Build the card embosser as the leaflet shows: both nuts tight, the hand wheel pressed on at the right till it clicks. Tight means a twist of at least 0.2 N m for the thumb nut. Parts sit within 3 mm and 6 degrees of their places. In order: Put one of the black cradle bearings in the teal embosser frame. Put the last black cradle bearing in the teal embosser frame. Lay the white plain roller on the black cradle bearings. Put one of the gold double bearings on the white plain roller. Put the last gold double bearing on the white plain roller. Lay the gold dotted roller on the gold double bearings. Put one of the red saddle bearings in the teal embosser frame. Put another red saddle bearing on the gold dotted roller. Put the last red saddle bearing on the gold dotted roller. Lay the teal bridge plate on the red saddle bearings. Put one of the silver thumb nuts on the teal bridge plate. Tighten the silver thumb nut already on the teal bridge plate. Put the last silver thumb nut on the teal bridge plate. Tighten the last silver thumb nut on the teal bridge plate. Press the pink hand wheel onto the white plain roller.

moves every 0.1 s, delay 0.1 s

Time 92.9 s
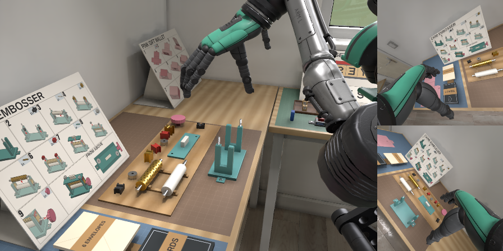C525 R540550498500600500400500495096t515488623i521606624m504606625r487607622l472604602e646519517 L512551405501600500600499506096t515512623i521394624m504394625r487393622l472396602e550546334

hold
B500497498
B501488494
B502475489
B503463484
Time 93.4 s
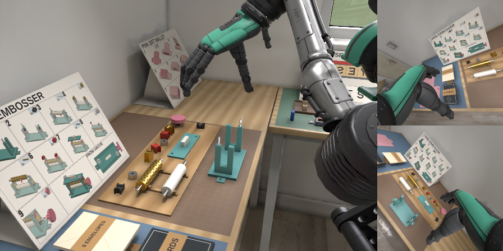C525 R541549500500600501400500496096t515488623i521606624m504606625r487607622l472604602e646519519 L512550407501600501600499505096t515512623i521394624m504394625r487393622l472396602e549546336

B503453479
B504446476
B504443474
B503443474
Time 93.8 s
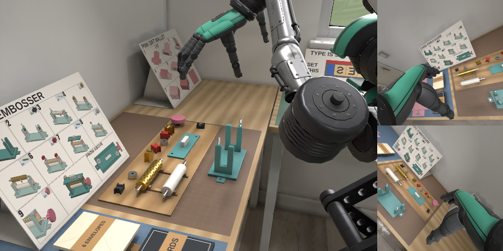C525 R545550527500600500400500502096t515488623i521606624m504606625r487607622l472604602e650519536 L510551435501600500600499499096t515512623i521394624m504394625r487393622l472396602e544546358

B503446475
R501499499 L501499499 B503452479
B503461482
B502472488
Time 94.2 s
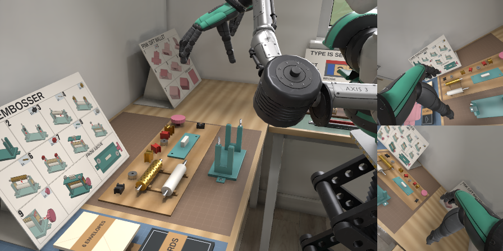C525 R552550556500600499400500509096t515488623i521606624m504606625r487607622l472604602e659519560 L511551467501600500600499492096t515512623i521394624m504394625r487393622l472396602e538546391

B501486493
hold
hold
hold
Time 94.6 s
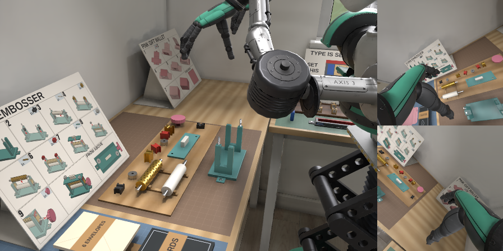C525 R553550560500600500401500511096t515488623i521606624m504606625r487607622l472604602e660519563 L511551472501600500600499490096t515512623i521394624m504394625r487393622l472396602e538546396

hold
hold
hold
hold
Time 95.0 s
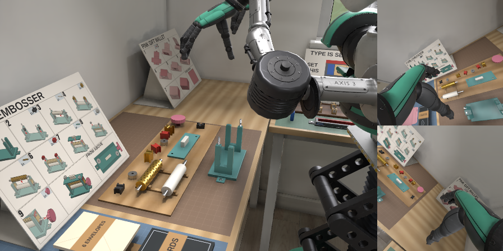C525 R553550560500600500401500511096t515488623i521606624m504606625r487607622l472604602e660519563 L511551472501600500600499490096t515512623i521394624m504394625r487393622l472396602e538546396

L488513493t500499500i500501500m500501500r500501500l500501500e501497485
L476527488500501500500t500494501i500506501m500507500r500507500l500505503e503493471
L467537484t500489501i500511501m500512500r500512500l500508504e505494464
L466539483500501500500t500485501i500514501m500512500r500512500e504503472
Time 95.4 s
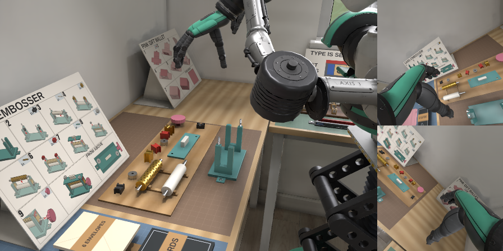C525 R553550560500600500401500511096t515488623i521606624m504606625r487607622l472604602e660518563 L503559468501600500599499490091t515506624i521401625m504400625r488400622l472400605e539544387

L465540481500501500500t500487500i500512500m500512500r500512500l501507503e504514477
L464541480t500488500i500511500m500512500r500512500l501506503e504521480
L464539481501501501500t500487500i500511500m500512500r500512500l500510503e504521484
L465541482t500486500i500512500m500512500r500512500l500514502e504525488
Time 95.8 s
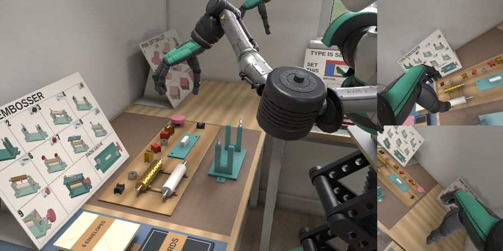C525 R553550559500600500401500511096t515488623i521606624m504606625r487607622l472604602e660519563 L489575461501600500599499488060t515490624i521416626m504415625r488415622l473409609e540551379

L466539482500502501500t500488500i500512500m500512500r500512500
L466538482t500495500i500507500m500508500r500507500l500507499
L466538481t500492498i500505499m500503499r500506500l500507499
L467539481500501500500t500501500i500502500m500502500r500502500l500500499
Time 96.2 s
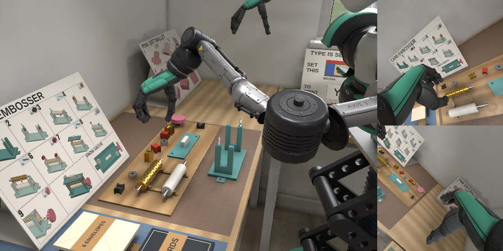C525 R553550559500600500401500511096t515488623i521606624m504606625r487607622l472604602e660519563 L477589455501600500599499486039t515480624i521427626m504426625r488425622l473421609e541557377

L467541479t500498500i500503500m500503500r500503500l500504500
L467541479500501501500t501491499i500506499m500503500r500502500l500503500
L467541480500501501500t502473492i500515496m500508498
L469541482t500501500i500501500m500501500e501511507
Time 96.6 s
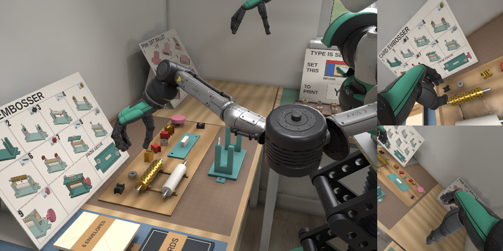C525 R553550559500600500401500511096t515488623i521606624m504606625r487607622l472604602e660519563 L463605446501600499599499485028t516474624i521432625m504429625r488429622l473426609e542564377

L474540486501501501500t499508502i500495502e500510509
L480536490i500491502
L489523495
L496509499i500499500
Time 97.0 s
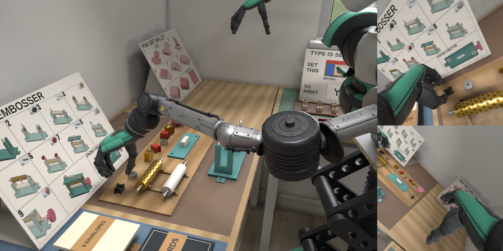C525 R553550559500600500401500511096t515488623i521606624m504606625r487607622l472604602e660519563 L453622441501600500599499484031t515476624i521430625m504430625r488429622l473427609e542569381

hold
hold
hold
hold
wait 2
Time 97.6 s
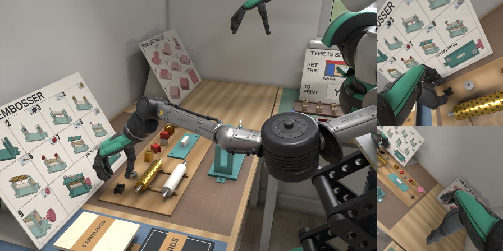C525 R553550559500600500401500511096t515488623i521606624m504606625r487607622l472604602e660519563 L453622441500600500599500484032t515477624i521429625m504430625r488429622l473427609e542569381

L500499501
hold
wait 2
L500511500
L501523501500501500500
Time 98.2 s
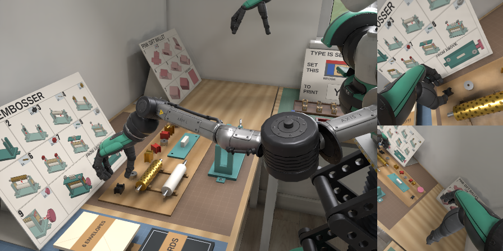C525 R553550559500600500401500511096t515488623i521606624m504606625r487607622l472604602e660519563 L453622442500600500599500484032t515477624i521429625m504430625r488429622l473427609e542569381

L501527501
L500520501
L500511500
L500504500
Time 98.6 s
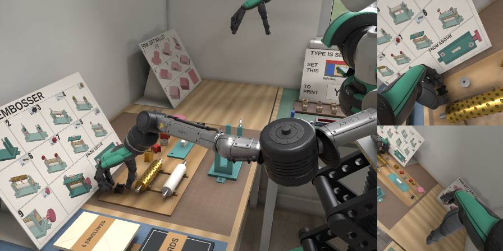C525 R553550559500600500401500511096t515488623i521606624m504606625r487607622l472604602e660519563 L453631442501600500599499483032t515477624i521429625m504430625r488429622l473427609e543573383

hold
hold
Lt500495500i500505500m500505500r500505500l500505500
hold
Lt500495500i500506500r500505500l500505500
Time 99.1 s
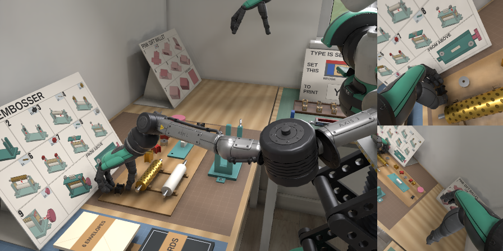C525 R553550559500600500401500511096t515488623i521606624m504606625r487607622l472604602e660519563 L453631442500600500599500483025t515473624i521433626m504433625r488433622l473431609e543573383

Lt500495500i500506500m500505500r500505500l500505500
Lt500496500i500506500m500505500r500505500l500505500
Lt500496500i500506500r500505500l500505500
Lt500500499i500501500m500505500r500505500l500505500
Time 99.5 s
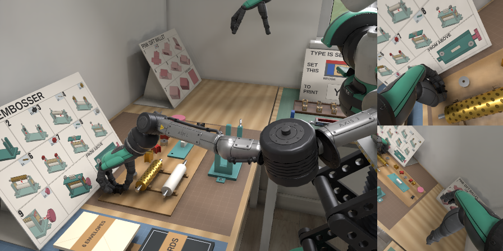C525 R553550559500600500401500511096t515488623i521606624m504606625r487607622l472604602e660519563 L453631442500600500599500483017t515470625i521438626m504438625r488438622l472436609e543573383

Lt500495499i500503499m500501500r500506500l500506500
Lt501487496i500506498m500502499l500504500
Lt502479494i499510497m500503498
Lt502479493i499511496m500504498
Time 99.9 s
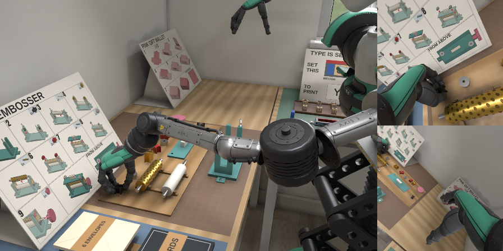C525 R553550559500600500401500511096t515488623i521606624m504606625r487607622l472604602e660519563 L453631442500600500599500483015t515469624i521439626m504438626r488443622l472442609e543573383

Li499512496m500506498r500501500l500501500
Li500513495m500507497
hold
L500499500
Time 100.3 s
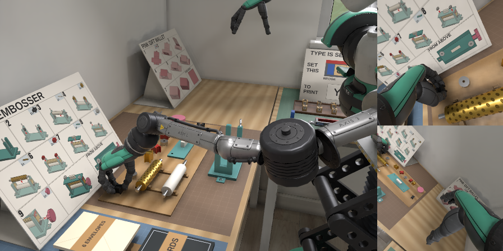C525 R553550559500600500401500511096t515488623i521606624m504606625r487607622l472604602e660519563 L453631442500600500599500483014t515467624i521439626m504438625r487444622l472442609e543573383

L500496500
L500488500
L500477499
L504467500500503500500
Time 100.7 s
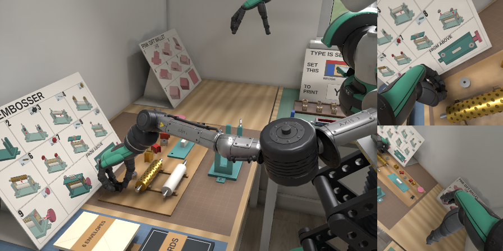C525 R553550559500600500401500511096t515488623i521606624m504606625r487607622l472604602e660519563 L453629442500600500599500483014t515467624i522439626m504438625r488444622l472443609e543572383

L510461502500507500500e499484485
L522462507500515500500
L536469511500525499500
L546477515500531499500
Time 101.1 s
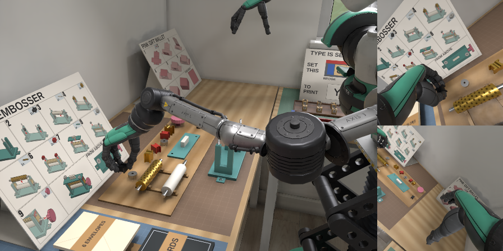C525 R553550560500600500401500511096t515488623i521606624m504606625r487607622l472604602e660518563 L459614443500600500595500469014t515467624i522439626m504438625r488444622l472443609e543567377

L551480515500534499500
L552481515500535499500
L551481515500536499500
L551481516500535499500e506495487
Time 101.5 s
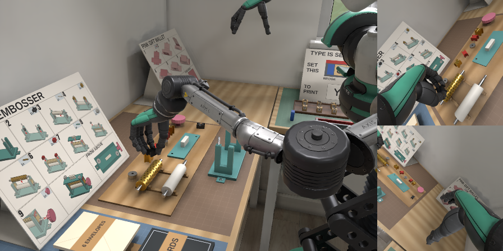C525 R553550559500600500401500511096t515488623i521606624m504606625r487607622l472604602e660519563 L482605450500600499567500425014t515467624i522439625m504438625r488444622l472443609e548566364

L552481515500535499500e504494490
L553483515500536499500
L554487515501536499500
L554493515500536499500
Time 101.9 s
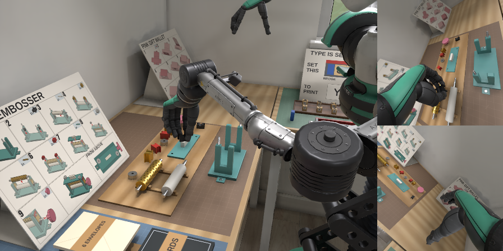C525 R553550559500600500401500511096t515488623i521606624m504606625r487607622l472604602e660518563 L500599455499600499530499405014t515467624i522439625m504438625r488445622l472443609e549565362

L555499515500537498500
L551503515500534498500
L542507513500529499500
L529507509500520499500e497503507
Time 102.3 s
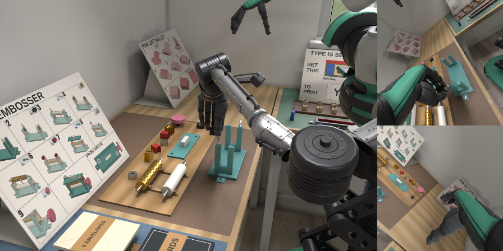C525 R553550559500600500401500511096t515488623i521606624m504606625r487607622l472604602e660518563 L523599461499600499478499402014t515467624i522439625m504438625r488445622l472443609e549568364

L514505504500510499500
hold
hold
hold
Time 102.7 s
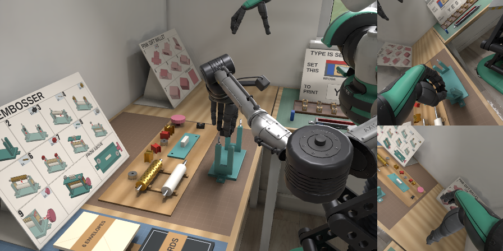C525 R553550559500600500401500511096t515488623i521606624m504606625r487607622l472604602e660518563 L526600462500600499470499405014t515467624i522439625m504438625r488445622l472443609e548568365

Lm501507497r500496500l500496500
Li499510497r501496500l499492501
hold
Lr501496499l500492501
Lt501482494r501496499l500492500
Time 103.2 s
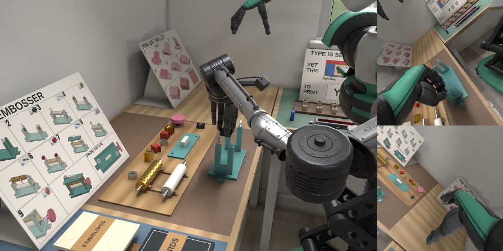C525 R553550559500600500401500511096t515488623i521606624m504606625r487607622l472604602e660519563 L526600462500600499470499405014t515467624i522438626m504438625r488441622l471435610e548568365

Li499511496l500492500
Lr500495500l501492500
Lr499494500l501492500
hold
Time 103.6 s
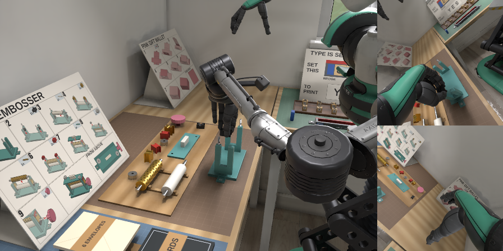C525 R553550559500600500401500511096t515488623i521606624m504606625r487607622l472604602e660519563 L526600462500600499470499405014t515467624i521439626m504438625r489436621l472426610e548568365

hold
L500500500502501499500
L499503500504501499500
L499513500504501499500
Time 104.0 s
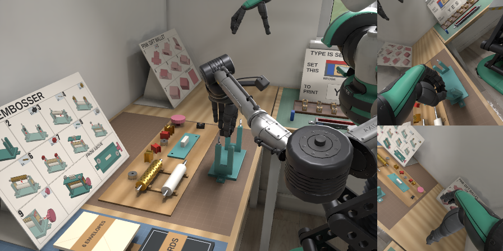C525 R553550559500600500401500511096t515488623i521606624m504606625r487607622l472604602e660518563 L526600462501600501469501405014t515467624i521439625m504438625r488432621l472421610e549569365

L500523499
L500528500
L500527500
L500531501
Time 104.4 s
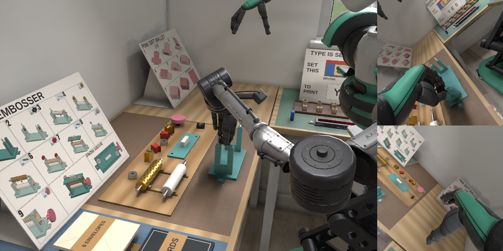C525 R553550559500600500401500511096t515488623i521606624m504606625r487607622l472604602e660519563 L526609462502600503469504405014t515467624i521439625m504439625r488432621l472421610e551573364

L500537501
L500533501
L501525501
L501513501
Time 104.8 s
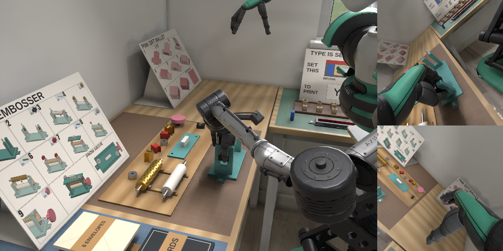C525 R553550559500600500401500511096t515488623i521606624m504606625r487607622l472604602e660519563 L526621462502600503469504405014t515468624i521439625m504439625r488432621l473421610e552578364

hold
hold
hold
R491515495500489500500t500505501i500495501m500494500r500495500l500496502 Lt500490498i500505499m500503499r500496501l500498499
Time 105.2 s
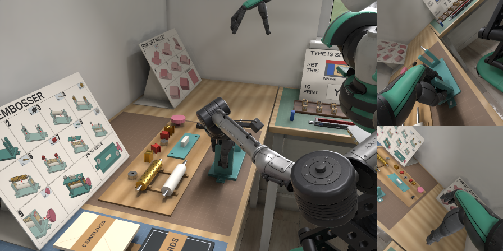C525 R553550559500600500401500511096t515488623i521606624m504606625r487607622l472604602e660518563 L526624462501600503469504405014t515468624i521439625m504439625r488432621l473421610e553579364

R481531491500479500500t500511501i500489501m500489500r500489500l500492504 L500499500t500499500i500500501m500501500r500501500l499500500
R474543489500472500500t500511501i500488501m500488500r500488500l500492504 L500499501t500501500i500499500m500499500r500499500l500499500
R471545490500470500500t500513500i500488500m500488500r500488500 L500496500t500501500i500498500m500498500r500500499l500499501
R471545489500469500500t500512500i500489500m500488500r500488500l501494503 L500483499t500501499i500498499m500497499r500497500e496490498
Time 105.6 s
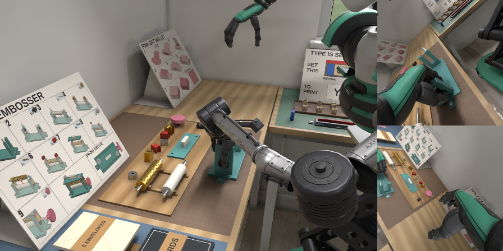C525 R544564556500600500403500476078t515500624i521592626m504593625r488594622l472596606e650527572 L526624462501600503469504405018t515471625i521438626m504438625r488431621l472420610e553579364

R472544488500470500500t500512500i500489500m500488500r500488500l501491503 L499468499t500502500i500497500m500497500r500497500l501499501
R472544487500470501500t500513500i500489500m500488500r500488500l500486502 L499457500t500506499i500494499m500494500r500494501l500494499
R472544487500469501500t500512500i500488500m500488500r500488500l500485501 L499455500t500505500i500494500r500496500
R472544487500469501500t500510500i500488500m500488500r500488500l500488500 L499455499r500499500
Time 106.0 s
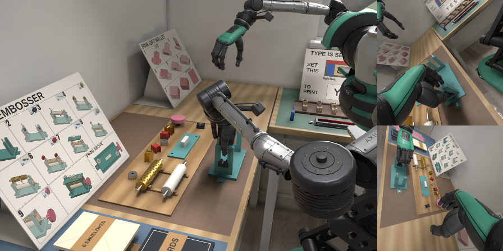C525 R534580551500600500418500442052t515513624i521580626m504580625r488581622l473584609e637536578 L526611462501600504469504405025t515474624i521434625m504433625r488426621l472416610e551574364

R472544487500470500500t500508500i500495500m500495500r500495500l500495500 L495457496499498500500r500502500l500499499
R471544487500470500500t500502500i500496500m500496500r500496500l500495500 L481463490499493500500r499504500l500502500
R471544487500470501500t500503500 L465471484499487500500r499504500l500503500e497483496
R471544486501470501500t501507498i500493499m500496499 L454478481499483500500e498484496
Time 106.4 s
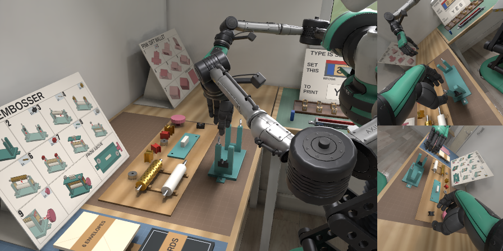C525 R521601546500600499454499411034t515522624i521571626m504571625r488572622l472574609e611559579 L519594459501600503477503403030t515476624i521431625m504431625r487428621l472415610e549566363

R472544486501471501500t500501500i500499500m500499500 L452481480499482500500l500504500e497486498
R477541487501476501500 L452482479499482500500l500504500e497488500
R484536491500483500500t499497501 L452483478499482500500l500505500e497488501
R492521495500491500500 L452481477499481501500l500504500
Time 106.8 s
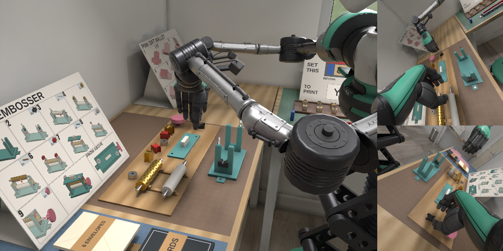C525 R512617541500600499486499401031t515523624i521570626m504570625r488571622l472573609e593571571 L499587450501600502502502400030t515476624i521431625m504431625r487430621l472420610e547561363

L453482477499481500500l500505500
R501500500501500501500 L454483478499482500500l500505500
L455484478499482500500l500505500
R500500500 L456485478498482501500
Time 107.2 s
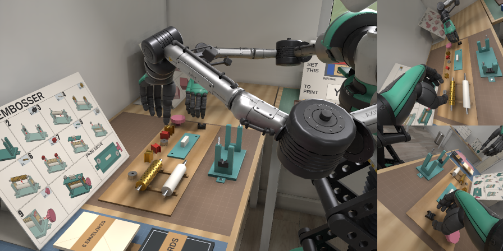C525 R511619540500600500489500401032t515523624i521570626m504570625r488571622l472573609e592572570 L482581443501600501525500403030t515476624i521431625m504431625r487430621l472425610e546557365

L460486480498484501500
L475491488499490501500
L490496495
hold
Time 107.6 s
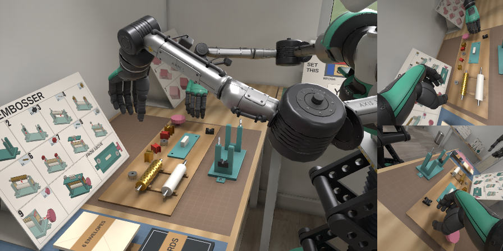C525 R511620540500600500489500401032t515523624i521570626m504570625r488571622l472573609e592572570 L469576436501600500542499409030t515476624i521431625m504431625r487430621l472428610e543553370

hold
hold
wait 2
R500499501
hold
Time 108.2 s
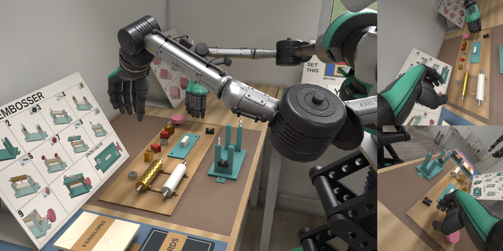C525 R511620540500600500489500401032t515523624i521570626m504570625r488571622l472573609e592572571 L469576436501600499542499409030t515476624i521431625m504431625r487430621l472428610e543553370

hold
hold
R504488497t500504500i500498500m500499500r500497500l500497500
R508480492t501513497i500493498m500497499
R516484481500501500500t501505499i500497499m500499499
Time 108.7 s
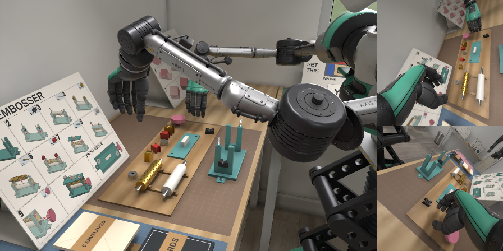C525 R512617540500600500489500401030t515525624i521569626m504570625r488570622l472572609e592571571 L469576436501600499542499409030t515476624i521431625m504431625r487430621l472428610e543553370

R522498473500502500500t500499500i500500501m500499500
R521511474i500503501
R515517481499501500500
R508513489
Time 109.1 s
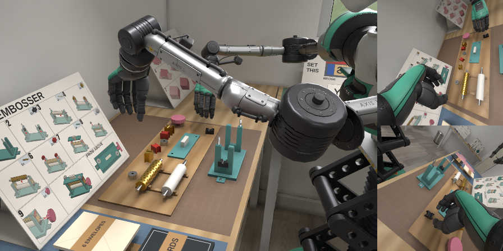C525 R519617531500600500487500401026t515527624i521568626m504568625r488568622l472570609e598570574 L469576436500600499542499409030t515476624i521431625m504431625r487430621l472428610e543553370

R503505496
hold
hold
R498513499
R496526498
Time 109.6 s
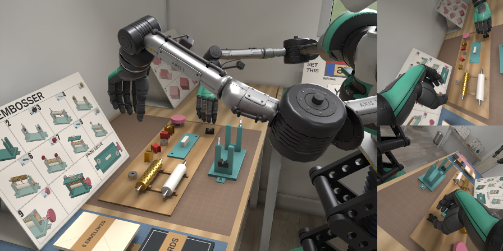C525 R520619529500600500487500401027t515526624i521568625m504568625r488568622l472570609e600571574 L469576436501600499542499409030t515476624i521431625m504431625r487430621l472428610e543553370

R497531498
R499524499e498506497
R500514499e500501499
hold
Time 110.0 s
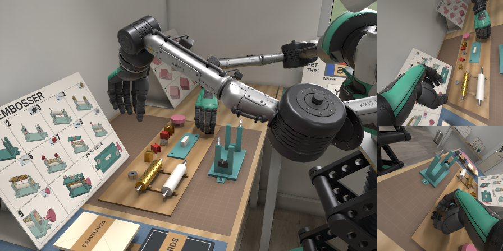C525 R519631528500600499487499401027t515526624i521568625m504568625r488568622l472570609e599574572 L469576436501600499542499409030t515476624i521431625m504431625r487430621l472428610e543553370

hold
hold
hold
Rt500504500i500495500m500495500r500495500l500495500
hold
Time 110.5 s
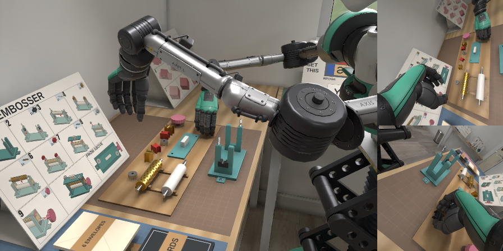C525 R519631528500600499487499401027t515526624i521568625m504568625r488568622l472570609e599574572 L469576436501600499542499409030t515476624i521431625m504431625r487430621l472428610e543552370

Rt500504500i500495500m500495500r500495500l500495500
Rt500504500i500495500m500495500r500495500l500495500
Ri500495500m500495500r500495500l500495500
Rt500499500i500499500m500495500r500495500l500495500
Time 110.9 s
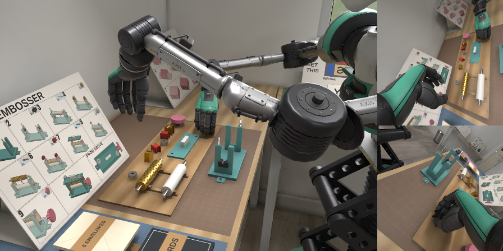C525 R519631528500600499487499401017t515530624i521562626m504562625r488562622l472563609e599574572 L469576436500600499542499409030t515476624i521431625m504431625r487430621l472428610e543552370

Rt500504499i500498499m500500499r500496500l500496500
Rt501513497i500495498m500499499
Rt502520494i499491497m500498498
Rt502520493i499490497m500495498
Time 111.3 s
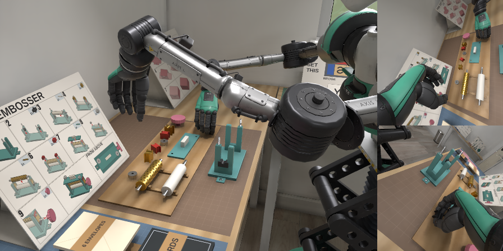C525 R519631528500600499487499401016t515530624i521561625m504561625r488557622l472559609e599574572 L469576436500600499542499409030t515476624i521431625m504431625r487430621l472428610e543552370

R500498500i499488496m500493497r500498500l501498500
R500496500i500487496
R500489500t502517494
R500478500
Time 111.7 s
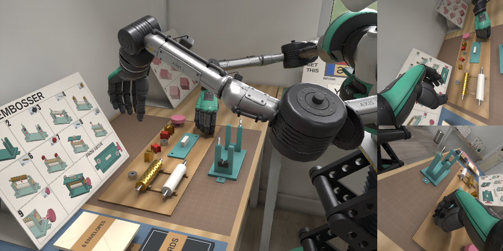C525 R519630528500600499487499401014t515533624i521562626m504562625r488555622l473557609e599574573 L469576436501600499542499409030t515476624i521431625m504431625r487430621l472428610e543552370

R501466497
R504458493500501500500
R509454485500503500500
R514456476500504500500
